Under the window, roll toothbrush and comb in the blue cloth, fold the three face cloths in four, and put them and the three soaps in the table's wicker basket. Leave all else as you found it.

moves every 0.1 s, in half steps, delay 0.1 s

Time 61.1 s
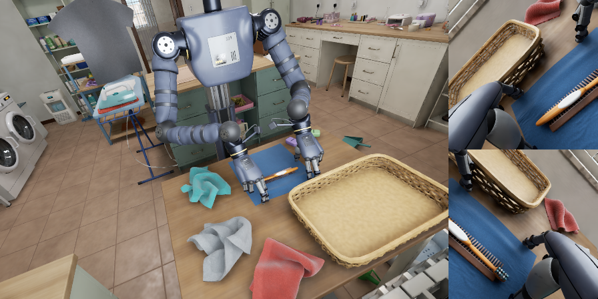C536 R505643378498600502548503413096t515488623i524605625m506606625r490540566l478539560e423607435 L553643396500600503478497597096t515512623i524394624m506394625r490460566l478461560e574609493

R498502504 L500502504
R495502508 L497502510
R495502512 L495502512m500501500
R495502512 L495502512
R495502512502500500500m500498501e490498499 L495502512m500503500
R495502512 L495502512
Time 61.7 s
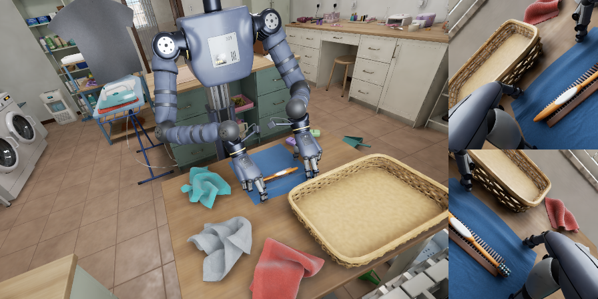C536 R504643380498600502548503413096t515488623i524605625m506608625r490540566l478539560e421608436 L552644398500600503478497597096t515512623i524394624m506392625r490460566l478461560e575610495

R495502512m500497501 L495502512
R495502514m500496501 L495500512m500503501
R495502514 L495500512
R495502512m500495501 L495500512m500503501
R495502512 L495502512
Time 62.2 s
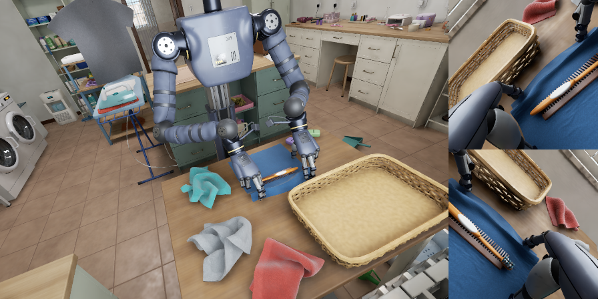C536 R503643383499600502548503413096t515488623i524605625m506608625r490540566l478539560e419608437 L551643402500600503478497597096t515512623i524394624m506393625r490460566l478461560e575610498

R495502512 L495502510
L497502508
hold
hold
hold
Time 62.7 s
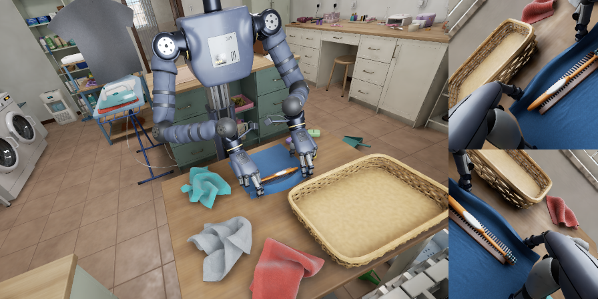C536 R502643385498600502548503413096t515488623i524605625m506607625r490540566l478539560e418608438 L550643404500600503478497597096t515512623i524394624m506394625r490460566l478461560e575611499

hold
R502502496t500503501i500496501m500494500 L502502494t500496501i500505501m500505500
R505502492i500498501m500498500 L503502490t500491502i500504501m500502500
R505502490t500508502i500497501m500496500r500500498l501500498 L505502488t500487503i500506502m500504501r500500498l501500498
R505502490500500500500t500509502i500498500m500496500r500500497l501500497 L505502490t500488502i500505501m500504501r500500497
R505504490t500511503i500495501m500494501r500500497 L505502490t500488501i499506501m500504501r500500497l501500497
R507502488t500506501i500496500m500496500r500500497l501500497 L503504488t500495500i500503500m500501500r500500497
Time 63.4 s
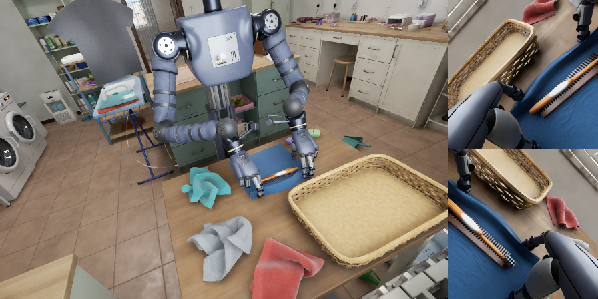C536 R503643383499600502548503413088t515496625i523599626m506600625r490540564l479539558e420608437 L551643402500600503478497597083t515499626i524402626m507400626r490460564l479461558e575610497

R505502488t500507501i500495500m500496500r500500497 L503504488t500494500i500503500m500503500r500500497l500500498
R505504488t500502500i500498500m500499500r500500497l501501498 L505504488500500500500t500498500i500502500r500500497l500500498
R505504488t500504500i500497500m500497500r500500497l500500498 L505504488t500495500i500504500m500503500r500500497l500500498
R505504490500500500500t500501499i500499499m500499500l500500498 L505504488t500498500m500501500r500500497l501499498
R505504490t500504500i500498500m500498500r500501497l500500498 L505504488t500495499i500503500m500502500l500499498
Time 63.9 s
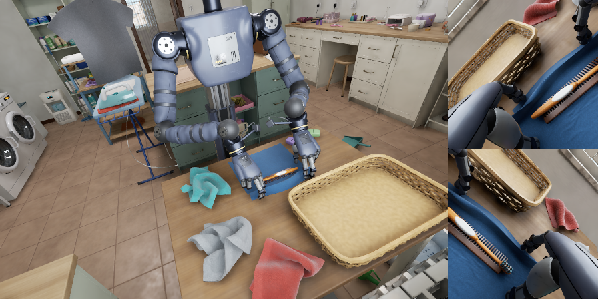C536 R504643381499600502548502413074t515504626i523592627m506595625r490540559l479539554e421608436 L551643399500600502478498597070t515491626i524408626m507405626r490460560l479460554e574610495

R505504488t500501499l500501498 L505504488t500499499r500499498l500499498
R507502488t500505500i500497500m500497500 L505504488t500496499i500503500m500504500l500499498
R507504488t500501499i500499499m500498500r499501499l500501499 L503504488500500500500t500500499i500502499m500507500r500500508l500502507
R505504488t500504500i500497500m500496500r499501499l500501499 L503504488t500492500i500506499m500512500
R505502488500500500500t500502500i500499500m500497500r500501499l500501499 L505504488t500490500i500508499m500512500
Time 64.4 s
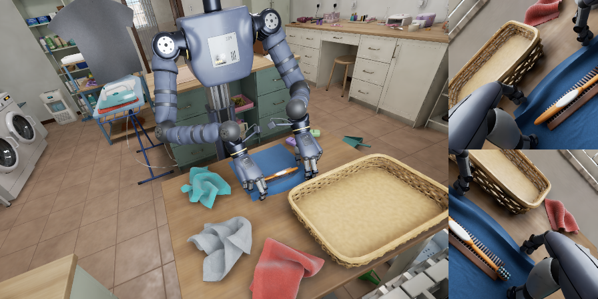C536 R506643378499600502549502413066t515508625i523588626m506590625r490541557l479540552e423607434 L552643396500600502478498597060t515487624i523414626m507411626r491460562l479461556e574610494

R505502488t500506500i500495500m500495500r500502499l500501499 L505504488t500490500i500511500m500512500
R505504490t500502499i500498499m500497500 L503504488t500498500i500505500m500505500
R505504490t500506499i500497500m500496500 L503504490t500498500i500505500m500505500
R505502490t500508498i500494499m500494499 L503504490t500498500i500505500m500506500
Rt500509499i500493500m500493500 Lt500497500i500505500
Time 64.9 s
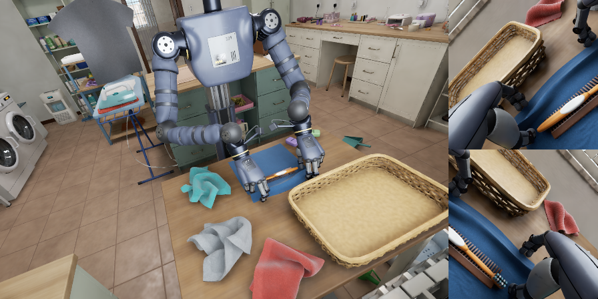C536 R507643376499600502549502413053t515515625i523581626m506584625r490543556l478542551e425607433 L553644394500600502478498597039t515478625i524424625m507424626r490460566l479461560e574609491

Rt500509499i500493499m500492499 Lt500496500i500505500m500506500
Rt500507499i500493499m500493499 L500504500500500500500t500496500i500505500m500506500
R500502500t500507499i500492499m500494499 Lt500495500m500506500
Rt500506499i500494500m500495500 Lt500495500i500505500m500506500
Ri500495500m500495500 Lt500495500i500505500m500506500
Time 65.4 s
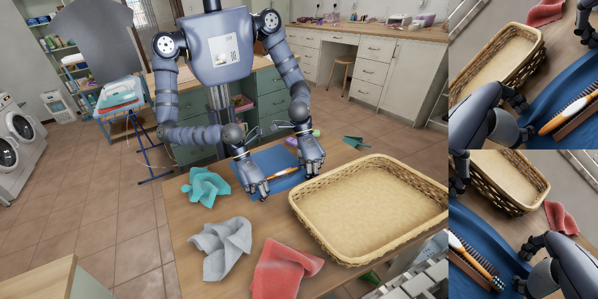C536 R507644375499600502548502413030t515527623i523572624m506573624r490543556l478542551e425607433 L553644393500600501478499598025t515472625i524431625m507434626r490460566l479461560e574609491

Rt500504500i500495500m500496500 Lt500495500m500506500
Rt500504500i500495500m500496500 Lt500495500i500505500m500506500
Rt500504500i500496500m500496500 Lt500495500i500505500m500506500
Rt500504499i499496500m500496500 Lt500495499m500506499
Rt500504499i499496499m500496499 Lt500495499i500505500m500506499
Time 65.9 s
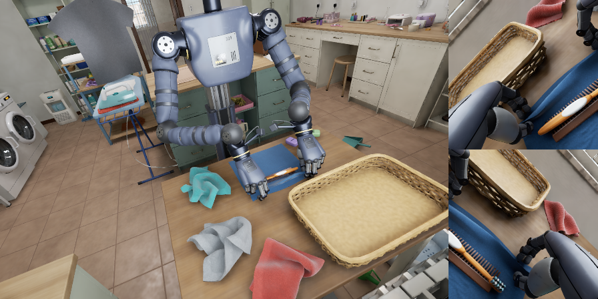C536 R507644375499600502548502413018t516533623i524565625m506567624r490543556l478542551e425607433 L553644393500600501478499598010t515465625i524438625m507443626r490460566l479461560e574609491

Rt500504499i500496499m500496499 Lt500495500i500505500m500506500
Ri500497500m500497500 Li500505500m500505500
Rt500502500i500498500 Lt500496500i500505500m500505500
Rt500502500i500498500m500498500 Lt500493500i500505500m500505500
Rt500503500i500497500m500498500 Li500505500m499502499
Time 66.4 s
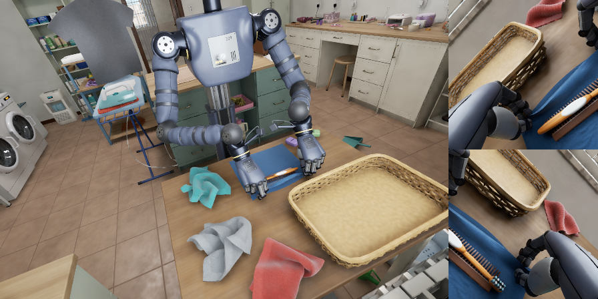C536 R507644375499600502548502413009t516538622i523560624m506562624r490543556l478542551e425607433 L553643393500600502478498598000t515461625i524445626m507449626r490460566l479461560e574609491

Rm500498500 Lt500497499i500506500
Rt500503500i500497500m500498500 Li500506499
Rm500497500 Lt500492498i499503499m500503499
Rt500503500i500497500 L502504500t500485497i498503498m500505498r500500499l500499499
Rt500503499m500497499 Lt501481495i497505498m500507497r500500497l501500497
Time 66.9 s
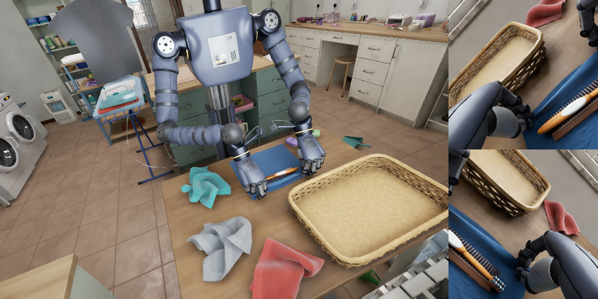C536 R507644375499600502548502413001t516541622i523557624m506558623r490543556l478542551e425607433 L553643393500600502478498598000t515461626i525448626m506449626r490460566l479461560e574609491

Rt500503499i500497499 Lt501480494i498507497m499508496l501499497
Rt500503499m500497500 Lr500500497
Rm500498500 Lr500500497l501500497
Ll500500498
Ri499497499 Lr499500497l500500498
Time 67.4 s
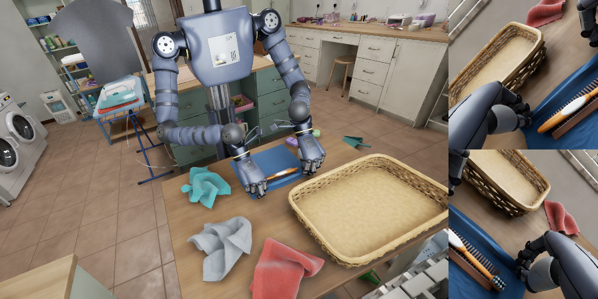C536 R507644375499600502548502413000t516542622i523555624m506556623r490543556l478542551e425607433 L553643393500600502478498598000t516458626i525447626m506449627r491460561l479461555e574609491

Lr499500497l500500498
R500500500t501510496i499494498m500495498r500500501l500500501 L500506500t501474490i497511495m499512493l500499498
R500500502t502516493i498491497m500493497 L500504502t502468486i496514494m498515491r500499498l500499498
Rt502516493m499493497
R500502502t502516493i498490497m499493497r500500499l501500500 L500504502t501468486r500499499l500499499
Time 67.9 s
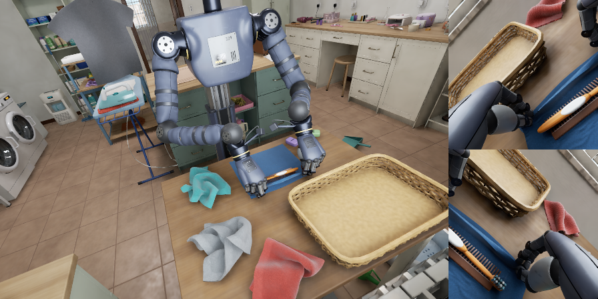C536 R507644376499600502548502413000t516543622i523555624m506554623r490543557l478542551e425607433 L553643393500600502478498598000t517458626i526447626m508449626r490460558l478460552e574609491

Rt502517493i498490496 Lr500499499l500499499
Ri498489496m500492497
Lr500499499
Rt503518492 Lr500499499
Ri498488496m499491496
L500504500r500499499
Rt503519492
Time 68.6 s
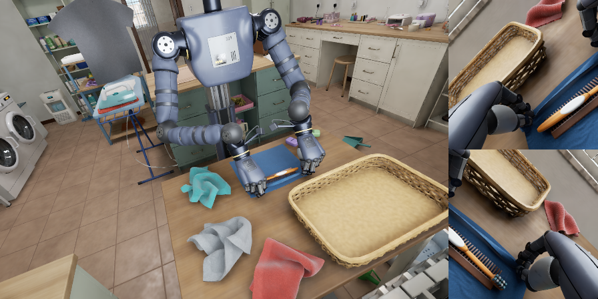C536 R507644376499600502548502413000t515543622i523554625m505553624r490543556l478542551e425607433 L553643393500600502478498597000t517458626i526447626m508450626r490458556l478459551e574609492

Ri498488495
R500502500
R498496502t503520491m501491495 L500498502
R498488504498500500500 L498490506
R495486510490500495500m500490495 L497486512488500497500
R493486516481500489500 L495486516476500494500
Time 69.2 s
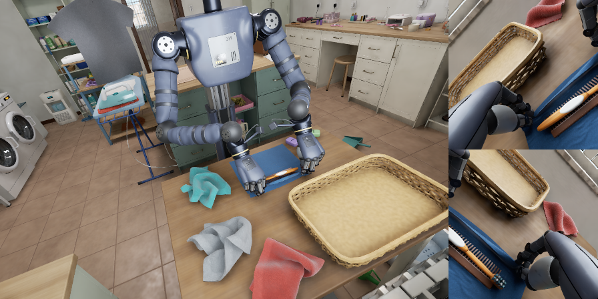C536 R507642376500600499549499413000t515544622i524553625m507553624r490543556l478542551e423607434 L553642394501600499478501597000t517458626i526447626m508450626r490457556l478459551e574610494

R491488521475500484500i497488495 L493488520472500494500
R491488519473500484500 L493488520472500494500
R495494512483500491500 L495492512480500495500e506506534
hold
hold
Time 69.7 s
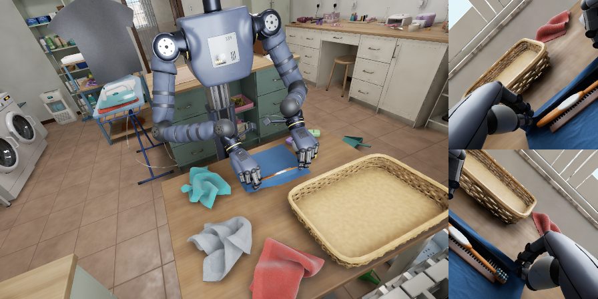C536 R506639380510598482547479414000t515543623i523553625m506553624r490543556l478542551e416610442 L552639397505598480478521595000t517457626i526447626m508450626r490457556l478459551e575612504

R500500498
hold
hold
R497486510490500495500 L495486512490500499500m497513493
R495474520483500491500 L491474519480500497500
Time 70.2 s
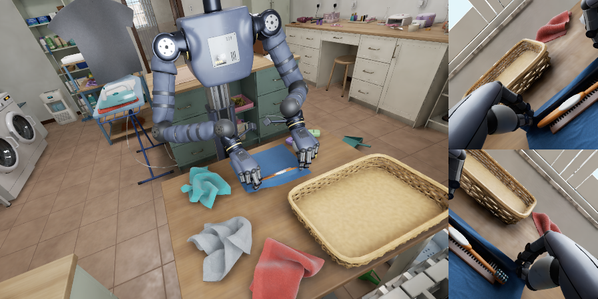C536 R506638380511597480547477415000t515543623i523553625m506553624r490543556l478542551e415610443 L551638398505597477478523595000t517458626i526447626m507450626r490457556l478459551e575612505

R488472531479500489500 L488474529478500495500
R486478537479500489500e465506542 L488478535478500495500
R483486541479500489500e463506550 L485486541476500494500m499512493
R483496543481500489500e464506560 L483496545476500494500
R483508545481500489500e469506570 L483508545476500494500
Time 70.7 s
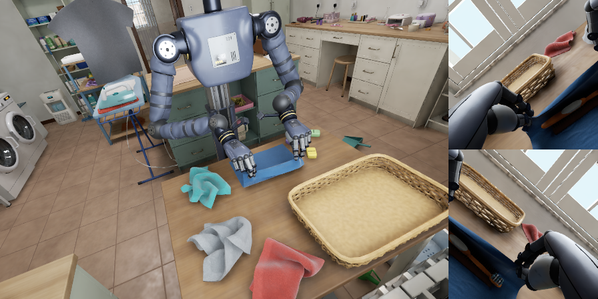C536 R502633389521590462544456421000t515543623i523553625m506553624r490543556l478542551e406612456 L548633406510590457480544588000t517457626i527447626m506452625r490457556l478459551e572614521

R485516541481500489500e473506572 L485516543478500495500
R490514527486500493500e485504547 L490514527
Re495502518 L495506510496500498500
hold
hold
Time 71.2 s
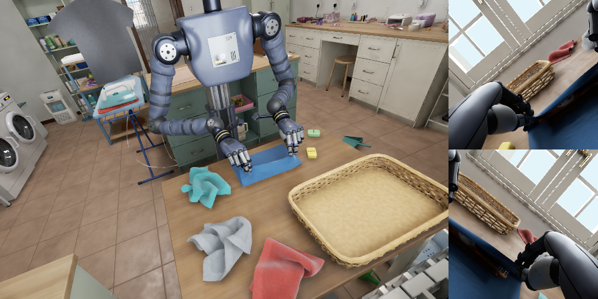C536 R500635395526585453541447426000t515543623i523553625m506553624r490543556l478542551e403613466 L546635412512585448481553583000t517457626i527447626m507452625r490457556l478459551e568615531

hold
hold
R498498502
L500500500
R500500502
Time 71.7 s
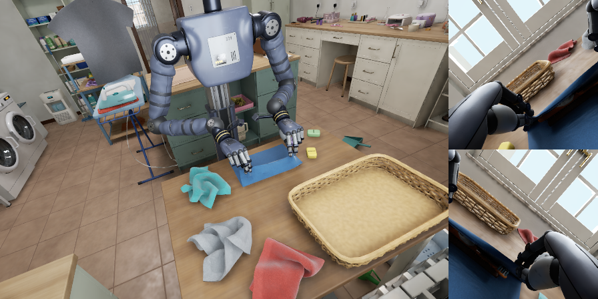C536 R500635395526585453541447426000t515543623i523553625m506553624r490543556l478542551e402613466 L546635412512585449481553583000t517457626i527447626m507452625r490457556l478459551e568615531

R500500502 L500500502
hold
hold
hold
hold
hold
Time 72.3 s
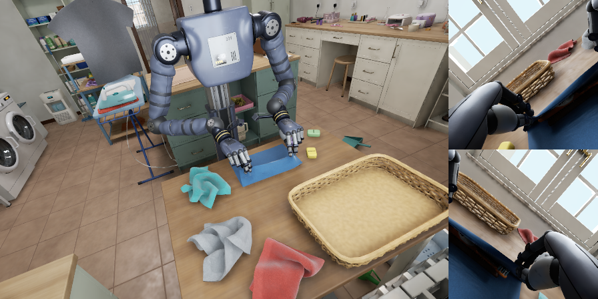C536 R500635395526585454541447426000t515543623i523553625m506553624r490543556l478542551e402613466 L546635412512585449481553583000t517457626i527447626m507452625r490457556l478459551e568615531

hold
hold
hold
hold
hold
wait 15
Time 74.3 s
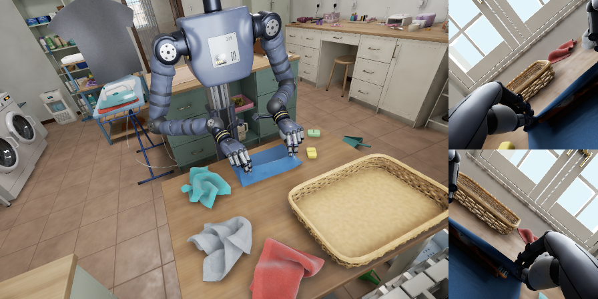C536 R500635395526585454541447426000t515543623i523553625m506553624r490543556l478542551e402613466 L546635412512585449481553583000t517457626i527446626m507452625r490457556l478459551e568615531

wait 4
R500502502 L500502502
R497512508494500498500 L497512508494500500500
R493524516490500493500 L493524516490500499500
R493526516 L493526516492500497500
R497520510 L495520510
R500520502 L500518502
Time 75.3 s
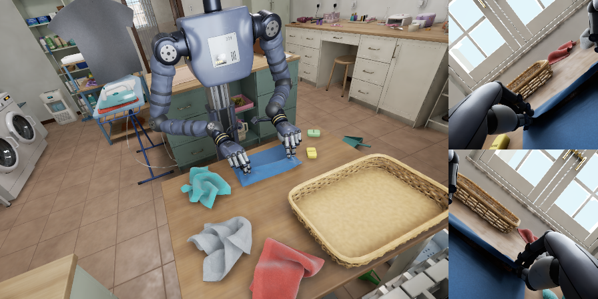C536 R499640398528582450540443428000t515543623i523553625m506553624r490543556l478542551e402614472 L544640415513582444482557580000t517457626i527446626m507452625r490457556l478459551e563615537

R500518500 L500518500
R498514502 L500512502
hold
hold
hold
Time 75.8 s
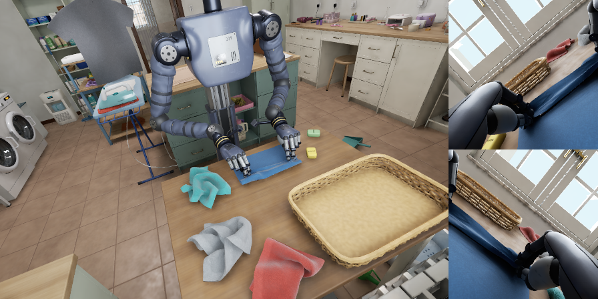C536 R499642398528582450540443428000t515543623i523553625m506553624r490543556l478542551e402614474 L544642415513582444482557580000t517457626i527446626m507452625r490457556l478459551e562615537

hold
hold
R500498498 L500500498
L502500496
R500500498
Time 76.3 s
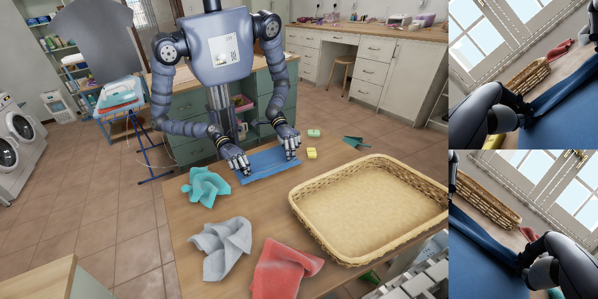C536 R499642397528582450540443428000t515543623i523553625m506553624r490543556l478542551e402614474 L545642415513582444482557580000t517457626i527446626m507452625r490457556l478459551e562615537

hold
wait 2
R500498500t503519491i498489495m499491495 L500498502t501471487i494514494m498510494r499500500
R500496502t502510496i499494497m500496498r500498502l501499502 L498496502t500481492i495510496m499506496r500501503l500500501
R500494502t500491501i500509500m501509501r500498506l500499503 L498494502t498501498i497499499m499492500r500502508l500501503
R500494502t500482501i500515500m501515501r500498509l501498507 L500494502t497517499i497488499m498484499r500501506l501502505
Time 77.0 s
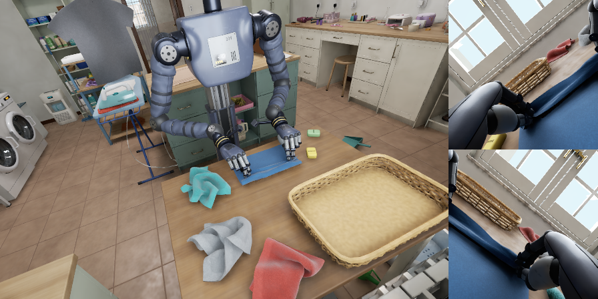C536 R499642397528582450540443428000t515543623i524554625m506554624r490542557l479541552e402614474 L545642415513582444482557580000t517457626i526446626m507452625r490458557l478459552e563615537

R500496502t500480502i500515500m500516501l500499504 Lt497520498i498485499m499480500r500501504
Rt500488501i500509500m500509500 L500500502t498519499m500482501r500500502l500500502
Ri500502500m500502500r500500502l500500502 Lt500507500i500494500m500492501r500500502l500500502
Li500499500m500499501r500500502
Li500501500r500500502
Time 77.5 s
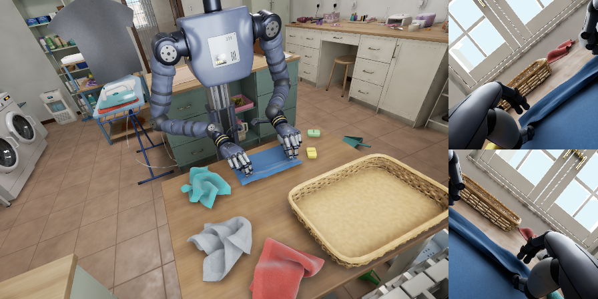C536 R499641398528582450540443428027t515527624i523569625m506569625r490540566l479540558e402614474 L545641415513582444482557580029t515474624i524431625m506430625r490459564l478460557e563615537

Rt500498501 Lt500502501l500500502
R500502500t500497501
Lt500503501
Rl500499501
hold
Rt500496501 Ll501501500
Lt501504500
R495504508502500502500t500494501i500501501m500501501 L498502506502500502500t501505500i500499500m500499500
R487506519508500505500m500501500 L495504522508500503500t501506500
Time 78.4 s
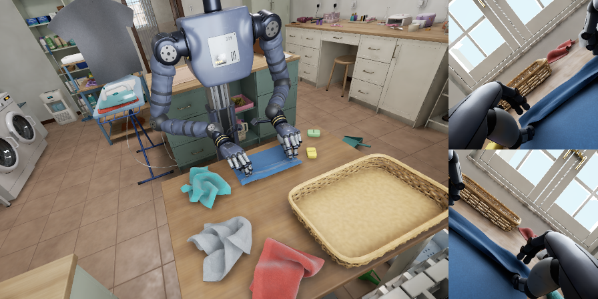C536 R499641398528582450540443428026t515527624i523568625m506568625r490540566l479539560e402614474 L544641416513582445482557580027t515474624i524432625m506432625r490459566l479461559e563615538

R482502531515500509500t499489500i500503500m500503500 L490500533516500503500t500509501i500497500m500497500
R482496537523500514500t499488501m500503500 L487494539526500506500t500510501i500497500
R486490535525500514500t499485500i500505499m500505500 L488488535530500508500t499512501i500495500m500495500e531492488
R490486525523500514500t499488500i500504500 L490484525528500506500t499510500e527496480
R495482520521500513500t500492499i500505500m500505500 L491482517524500506500t500504500i500495500m500495500
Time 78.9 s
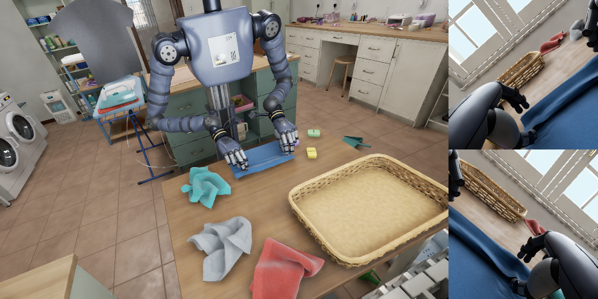C536 R494640407520591465544460420042t514516625i523573625m506573625r490540566l479539560e398612470 L542640425509592461479540589042t515484625i524427625m506427625r490459566l479461559e569613537

R495478518521500511500t501501500 L491480517524500506500t500499500
R495480520521500511500t501502500i500505500m500505500e510500471 L491480519524500506500t500499500i500495500m500495500
R493480520521500511500m500503500 L493480520522500505500i500497500m500497500
R493482520521500511500t500498500i500505500m500504500 L493482520522500505500t500503500i500496500m500495500
R493482522521500511500t500498500m500503500 L491482519524502506500i500497500m500497500
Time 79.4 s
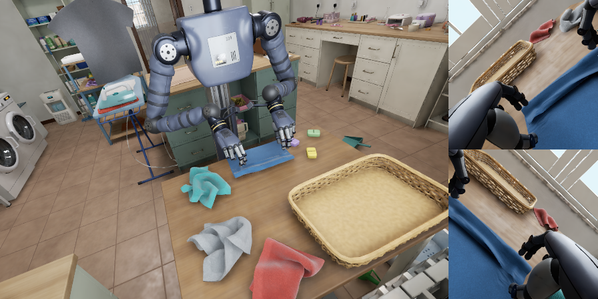C536 R492635413510598483547481414050t515514624i523579625m506579625r490540566l479539560e401612464 L539635431504598481477519595050t515485625i524421625m506421626r490459566l479461559e570614531

R495484518515498509500 L493486516520502503500
hold
R500498502502500502500 L500498502
R500500500
hold
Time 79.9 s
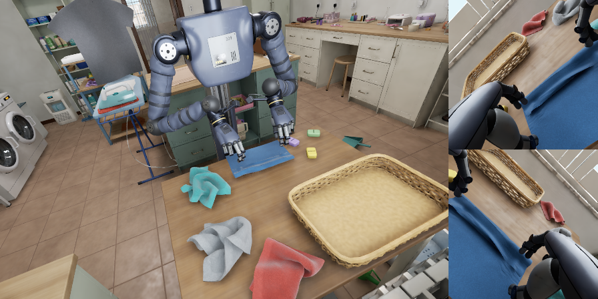C536 R491633416504600492548491413055t515512624i523582625m507582625r490540566l479539560e403613462 L538633434502600492478509597055t515488625i524418625m506418626r490459566l479461559e569615528

R496504506494500498500 L498504506494500500500
R491510521483502491500 L495510520480498497500
R486514535475502486500t500499500i500501500m500501500 L492512534472498492500t500501500i500499500m500499500
R485512541473500484500 L489512539468500492500
R485512539473498484500t500499500m500501500 L492514536468500492500i500499500m500499500
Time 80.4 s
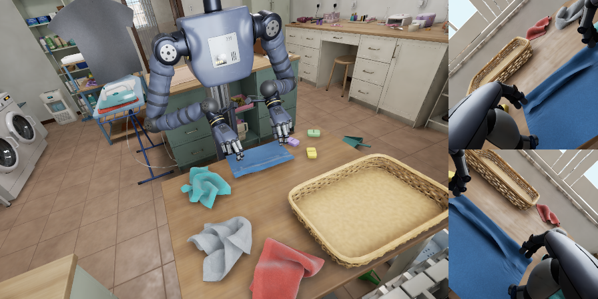C536 R489635420511597479547477415056t515512624i523582625m507582625r490540566l479539560e394610473 L537635438506597478478523595056t515488625i524418625m506418626r490459566l479461559e569611542

R486516535471500484500 L492516534468500494500
R486518533471500484500t500499500i500501500m500501500e464472568 L492516532470500494500t500501500i500499500m500499500e487468575
R486516535473500484500e470474562 L492516534470500492500e482468569
R486514537473500484500t500499500e478476561 L492516536468500492500t500501500i500499500m500499500
R486516535473500486500e486478557 L492516536468500492500
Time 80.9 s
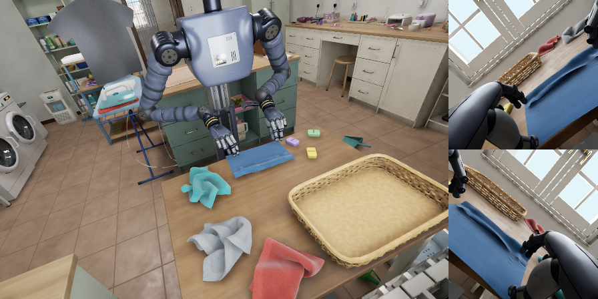C536 R486638429525586456541450424058t515511624i524583625m507583625r490540566l479539560e385603491 L535638446512586451480550584058t515490625i524417625m506417625r490459566l479461559e564603562

R486516535473500486500t500499500i500501500m500501500e489480541 L494516534470500492500t500501500i500499500m500499500
R486516533471500486500 L494516532470500492500
R492520526477500486500 L495520520474500494500
R499524508 L498524502
R502528494 L505528488
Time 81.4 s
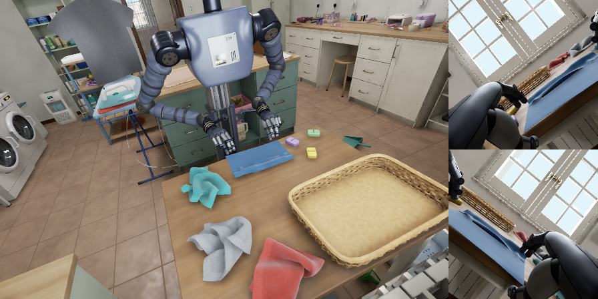C536 R483643437534571438534429438060t515510624i524584625m507584625r490540566l479539560e384600496 L533643453516571431484570569060t515490625i524416625m506416625r490459566l479461559e562600567

R503532490 L507530484
R503530492 L505528488
R502524496 L502524494
R500516500 L500518498500502500500
R500508500
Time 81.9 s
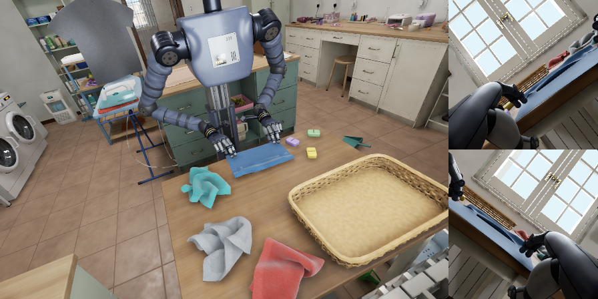C536 R484650435534571438534429438060t515510624i524584625m507584625r490540566l479539560e386602494 L534650450516571431484571569060t515490625i524416625m506416625r490459566l479461559e563603564

R500502500 L500502500500500500500
hold
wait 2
R500502500
R500504500 L500502502
R500502502 L498504506
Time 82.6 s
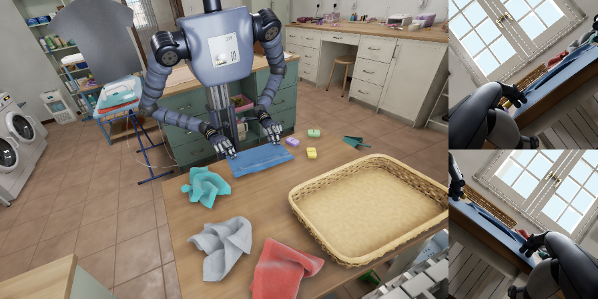C536 R484651435534571438534429438060t515510624i524584625m507585625r490540566l479539560e386603494 L534651450516571431484571569060t515490625i524416625m506416625r490459566l479461559e563603563

L495502510
R498500504 L495500512
L495500512
R498502504 L495500514
L495500514
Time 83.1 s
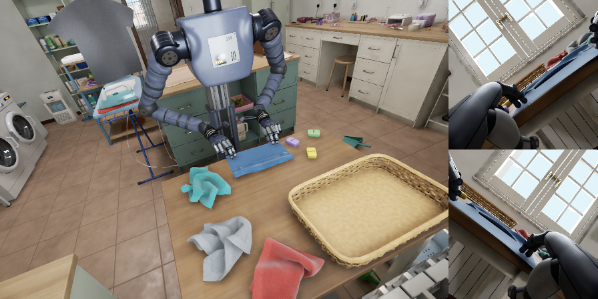C536 R484651436534571438534429438060t515510624i524585625m507585625r490540566l479539560e386602494 L533651453516571431484571569060t515490625i524416625m506415625r490459566l479461559e563602565

R498500504m499499500 L495500512
R498500504m499498500 L495500510
L497500508
hold
Rm500498500
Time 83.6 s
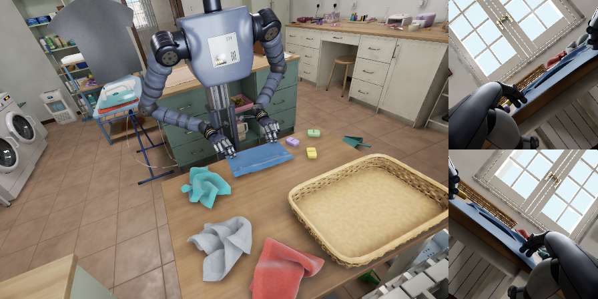C536 R483651437534571438534429438060t515510624i524585625m506585625r490540566l479539560e385602494 L532651456516571431484571569060t515490625i524416625m506415625r490459566l479461559e563601566

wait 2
R500494498 L490492501
R502490494 L480482505e481498513
R512492477 L476478506
R520494463t500505500i500495500m500496500 L478478505
R516494475i500498500m500498500 L486486503
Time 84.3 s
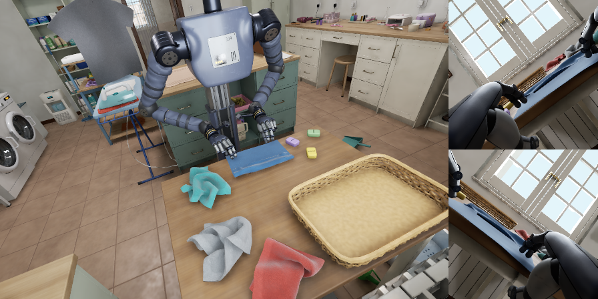C536 R485649432534571438534429438058t515510624i524584625m506583625r490540566l479539560e387604493 L528647457516571431484571569060t515490625i524416625m506415625r490459566l479461559e559600568

R504494494t501512499i500494500m500495499r500500497l501501498
R497492508t500504500i500495500m501495500r499500500l500501500 L500500500
R495492510t500507500i500491500m501491500
R497492508t499502500i500495500m500496500r500500501l500500501
R498492506t500506500i500493500m500493500
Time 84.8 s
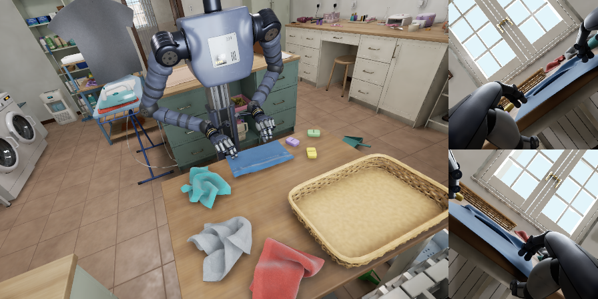C536 R486648433534571438534429438038t515520624i524574625m507573625r490540566l478539560e387603494 L527646457516571431484571569060t515490625i524416625m506415625r490459566l479461559e559600569

R498492506t500509500i500490500
R497494508t500510500i500489500m500492500
R497494508t500510500i500490500m500489500
R497492508t500503499i500498499m500497499
R497492508t501511497i499495498m500494498r500500498l500500498
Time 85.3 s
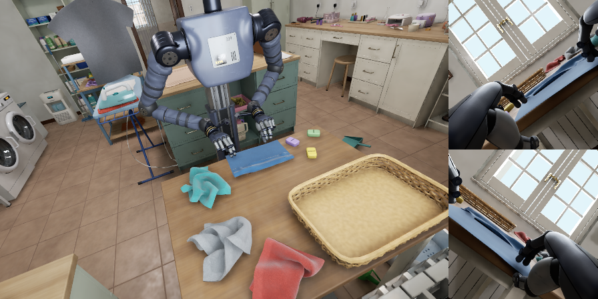C536 R485646435534571438534429438014t515532624i524561625m506562625r490540566l479539560e385602495 L527646457516571431484571569060t515490625i524416625m506415625r490459566l479461559e559600569

R497492508t500502500i500496500m500495500r500500501l500499500
Rt500500501i500498501m500497501r500500501
Rt499498502i501499501m500497501l500500501
Rt500501501i500496500m500496500
Rt500504500m500495500
